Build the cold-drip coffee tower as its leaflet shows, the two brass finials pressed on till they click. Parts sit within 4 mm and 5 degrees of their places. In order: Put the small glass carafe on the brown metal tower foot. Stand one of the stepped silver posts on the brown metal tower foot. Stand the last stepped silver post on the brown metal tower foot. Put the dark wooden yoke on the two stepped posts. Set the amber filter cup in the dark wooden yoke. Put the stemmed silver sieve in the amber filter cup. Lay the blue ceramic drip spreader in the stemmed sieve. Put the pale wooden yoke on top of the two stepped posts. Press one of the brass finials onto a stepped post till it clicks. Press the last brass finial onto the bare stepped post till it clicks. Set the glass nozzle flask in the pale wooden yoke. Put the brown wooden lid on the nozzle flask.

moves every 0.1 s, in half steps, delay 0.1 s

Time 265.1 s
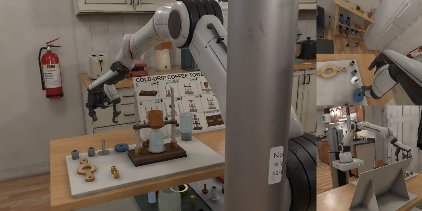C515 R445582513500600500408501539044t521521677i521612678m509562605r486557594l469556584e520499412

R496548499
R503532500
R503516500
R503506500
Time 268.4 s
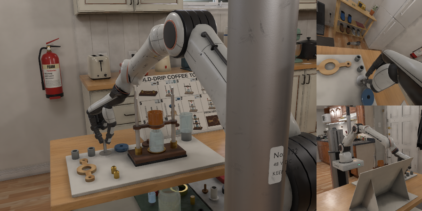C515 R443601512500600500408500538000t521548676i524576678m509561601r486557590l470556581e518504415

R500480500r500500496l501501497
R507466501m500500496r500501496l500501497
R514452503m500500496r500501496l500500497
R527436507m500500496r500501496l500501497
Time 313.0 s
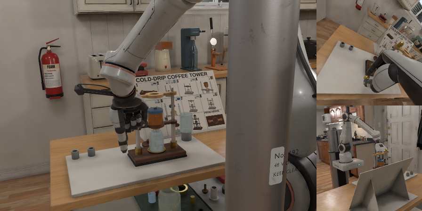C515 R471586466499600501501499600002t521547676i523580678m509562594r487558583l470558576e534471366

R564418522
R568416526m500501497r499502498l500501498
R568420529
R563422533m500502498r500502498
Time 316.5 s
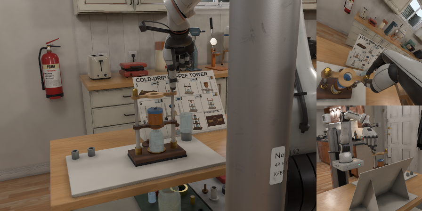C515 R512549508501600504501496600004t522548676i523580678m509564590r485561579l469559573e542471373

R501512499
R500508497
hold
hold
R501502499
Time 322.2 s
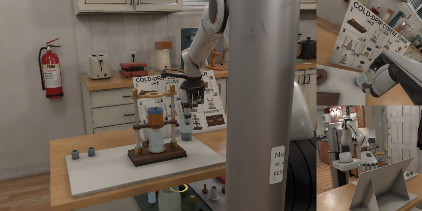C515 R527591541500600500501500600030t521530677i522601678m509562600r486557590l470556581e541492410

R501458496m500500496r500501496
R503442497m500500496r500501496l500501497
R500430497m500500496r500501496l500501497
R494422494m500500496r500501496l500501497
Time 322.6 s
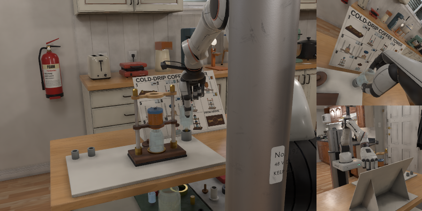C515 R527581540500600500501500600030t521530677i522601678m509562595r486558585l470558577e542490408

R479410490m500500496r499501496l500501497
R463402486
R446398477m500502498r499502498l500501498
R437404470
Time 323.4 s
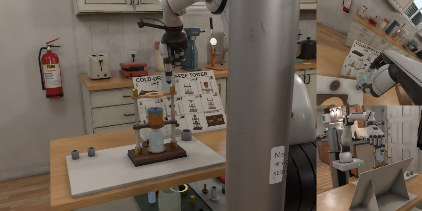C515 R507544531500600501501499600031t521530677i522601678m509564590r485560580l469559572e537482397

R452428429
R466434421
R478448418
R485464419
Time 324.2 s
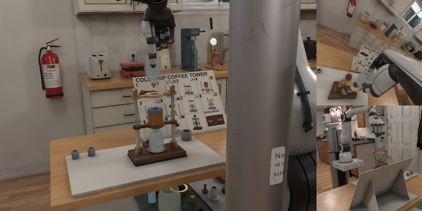C515 R495527502500600501501499600031t521530677i522601678m509564590r485560580l469559572e538472373

R504534496
R503522497
R503508497
R503502497
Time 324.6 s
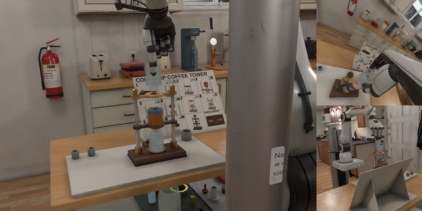C515 R495534501500600500501500600031t521530677i522601678m509564590r485560580l469559572e539471372

hold
hold
R504504499
R503512500499500501500
R503512500
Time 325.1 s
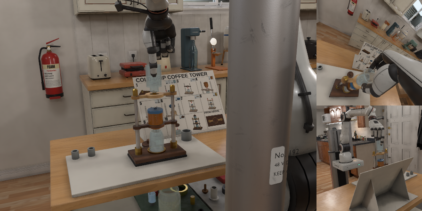C515 R495535501500600500501500600031t521530677i522601678m509564590r485560580l469559572e539471372

R501508499
R500508497
R499512499
R501516499
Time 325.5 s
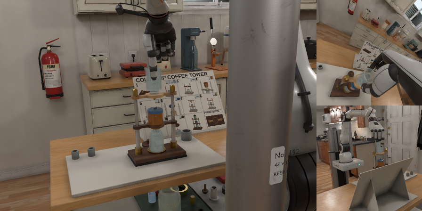C515 R495538502500600500501500600031t521530677i522601678m509564590r485560580l469559572e539472372

R503516497
R503512497
R501506499
R501502499
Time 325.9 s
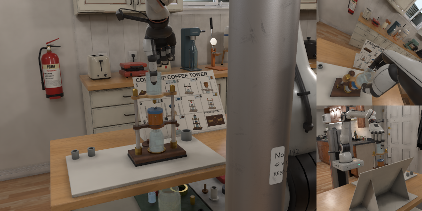C515 R495541502500600499501501600031t521530677i522601678m509564590r485560580l469559572e538472372

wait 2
Rt501509499i501491499
R501498496t500499500i500499500
Ri500501500
R500494497t500499500i500501500
R501488499t500499500i500502500
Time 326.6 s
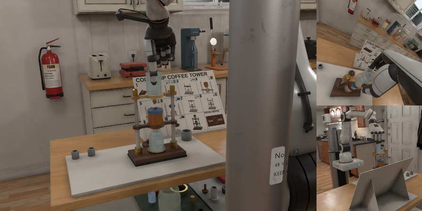C515 R495541501500600499501501600034t521528677i521603678m509564590r485560580l469559572e539472372

R500480497t500498500i500502500
R490474496t500491500i500509500m500499506r500500504l501498504
R476472496t500493500i500508500m500498510r500498505l500498504
R455484497m500498511r501496506l501497508
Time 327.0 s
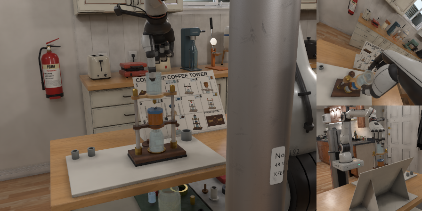C515 R493537501499600500501500600042t521523677i521609678m509563593r486560582l469558574e538472372

R435502497m500500508r500498508l500499505
R419518495m500500505l501500504
R414526495m500500503r500501505l501500502
R412538497m500500502r500500503l501500502
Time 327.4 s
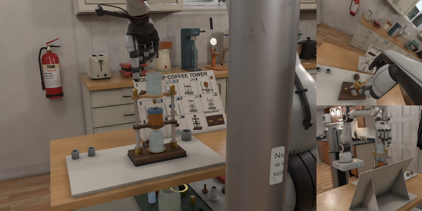C515 R478538501500600499501501600045t521520677i521612678m509562604r486557591l469557581e534473376

R419548501r500500503l500500502
R439558507l500500502
R463566514500502500500r500500501
R490572527500508497500l501499501
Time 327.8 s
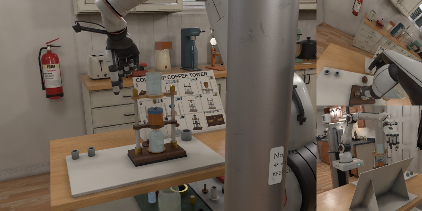C515 R462550502501600499501501600046t521520677i521612678m509562605r486557594l469556584e525477383

R510576538499514493500
R529580544497522486500
R542578545497528483500
R552572544499530482500
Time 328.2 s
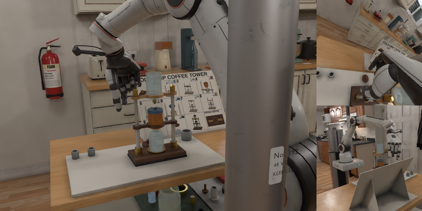C515 R465567510508600496514503599046t521520677i521612678m509562605r486557594l470555584e519485393

R556570546497530480500
R556568543497530480500
R555566541497528480500
R552566536497524483500
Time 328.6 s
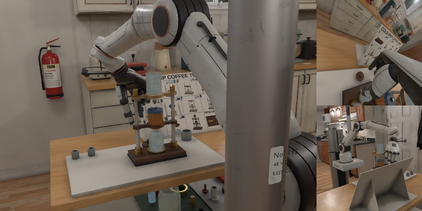C515 R477583520520597490537502593046t521520677i521612678m509562605r486557594l470555584e512497405

R547566527497518486500
R531556517499510490500
R517542511
R508530506
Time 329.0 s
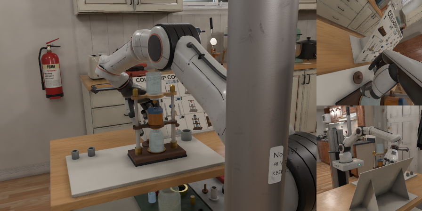C515 R486596525527595485548501588046t521520677i521612678m509562605r486557594l470555584e509511415

R504518501
R501508499
R501500499
hold
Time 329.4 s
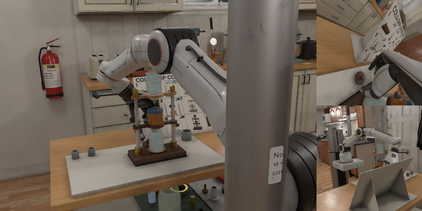C515 R486600526527595485547500588046t521520677i521612678m509562605r486557594l470555584e508513416

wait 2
R503500500t500504500i500497500
R503502500t500506500i500495500
R501504499500502500500i500495500
R501504499t500505500i500495500
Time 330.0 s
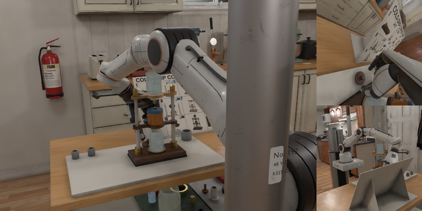C515 R486600526527595485547500588041t521523677i521610678m509562605r486557594l470555584e508513417

R501506499t500505500i500495500
R503508500t500505500i500495500
R503512500t500505500i500495500
R501512499t500505500i500495500
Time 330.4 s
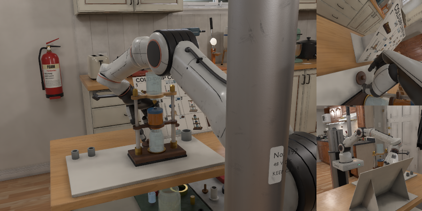C515 R486602526527595485548500588032t521529677i522604678m509562605r486557594l470555584e508514417

R503512497t500505500i500495500
R503510497t500505500i499495500
R501508499t500505500i499495500
R500506500t500505500i500495500
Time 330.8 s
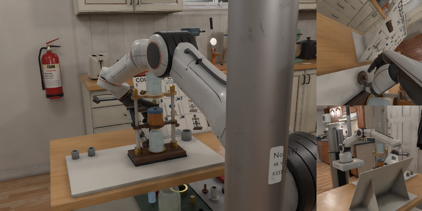C515 R486605526527595485548500588023t521535677i522598678m509562605r486557594l470555584e508515418

R500504500t500505500i500494500
R501502501t500505500i500494500
R503500500t500505500i500494500
R503500497t500505500i501494500
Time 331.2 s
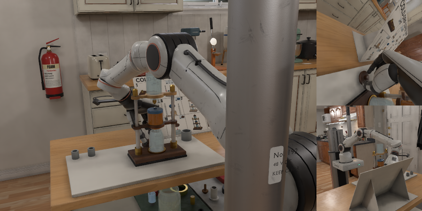C515 R486607526527595485548500588014t521542677i522592678m509562605r486557594l470555584e507516418

Rt500501500i500497500
R501500499t500505498i500494498m500500499r500500499
Rt501506498i501493498m500500496r500500496l500501497
Rm500500495
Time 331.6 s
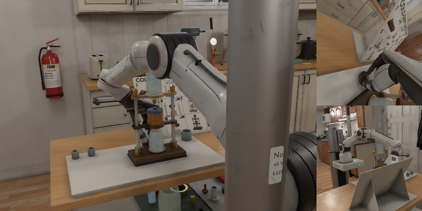C515 R486607526527595485548500588009t521545677i522588678m509562605r486557594l470555584e507516418

Rt501506499i501495499m500500495r500500496l501500496
R501498499t500506499i500495499m500500495r500500496l501501497
R501490499t500507498i500494498m500500496r500500496l501501497
R501478499t500505499i500496499m500500496r500501496l500501497
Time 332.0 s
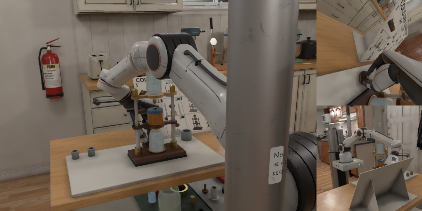C515 R486607526527595485548500588003t522548676i523583677m509562599r486557589l470556580e507516418

R501458499t500504499i500497499m500500496r500501496l500501497
R500442497m500501496l500501497
R501420499r499501498
R504404501r499502498
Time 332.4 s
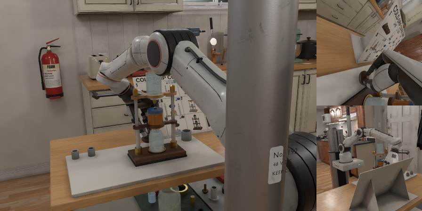C515 R486599526527595485548500588004t521548676i522583677m509563594r486558584l470558576e508513417

R504390501t501505499i501496499
R504384499t501506499i501495499m500500499r500502498l500500499
R510384493t501508498i501493498m500500498r500501498l500501498
R518388487t501509498i501492498m500500497r500501498
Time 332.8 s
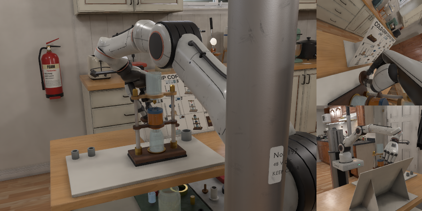C515 R486576526527595486548500588004t522548676i523583678m509563592r486560582l469558575e509509415

R521390485i501491497r500501498
R524392485t501511497i502490497
R530394487m500501499
R540396486t501512497i502489497
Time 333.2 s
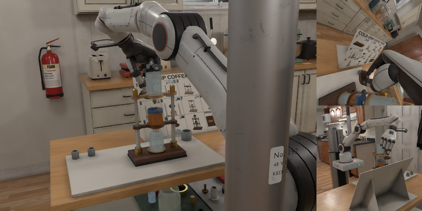C515 R490553524527595486548500588003t522549676i523583678m509563590r486561580l469559573e512505412

R548404478l500500499
R554410466
R541418454
R520426444
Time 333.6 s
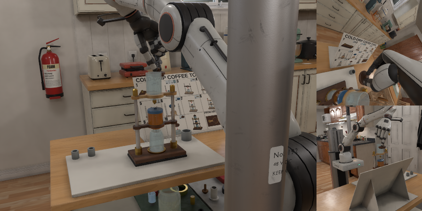C515 R499532520527595486548500588003t522549676i523583678m509564589r486561580l469559572e516499409

R492440441
R473456442
R471484450
R479510462
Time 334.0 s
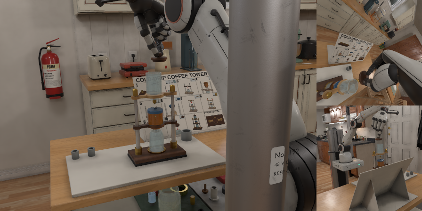C515 R499518508527595486548499588003t522549676i523583678m509564589r486561580l468559572e518490401

R486530472
R490538482t501509497i501490497
R494534491t501505498i500494498
R499520499i500495498m500499501l501500501
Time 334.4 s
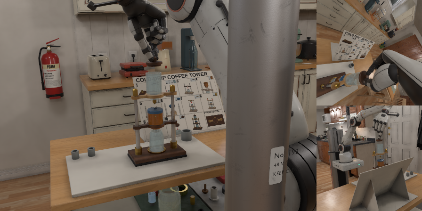C515 R495523502528595485548500588003t522549676i523583678m509564589r486561580l468559572e519486395

R503508500t501505499i500496499r500500501
Rm500499502r500499502l501499502
Rm500500502
R501498499
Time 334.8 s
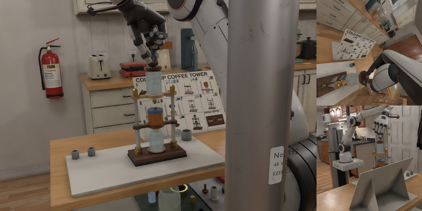C515 R494526502528595485548500588003t522549676i522584678m509563590r486561581l469559573e519485394

R501500499
R501506499
R501510499500500503500
R501510499
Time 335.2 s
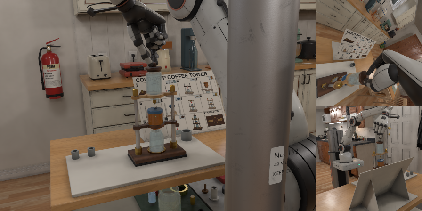C515 R494527502527595485548500588003t522549677i522584678m510563591r486560582l469558574e519485394

R503508500
R501508499
R503506497
R503502497
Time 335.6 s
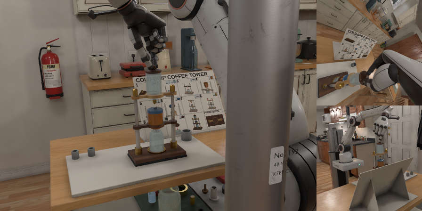C515 R494529502526595485548501588003t522549677i522584678m510563591r486560582l469558574e520485394

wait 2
Rt500502499i501497499
R503498500t501500500i500499500
R501496501t500499500i500501500
R503494500t500499500i499502500
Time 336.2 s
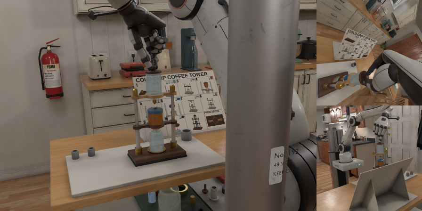C515 R494530502526595485548501588005t522548677i523585678m510563592r486560582l469558574e520485394

R501488499t500498500i500503500
R503478497t500497500
R506468492t500492500i499508500m500500503r500498504l501498503
R507458482t500487500i499513500m499502505r500496505l500498505
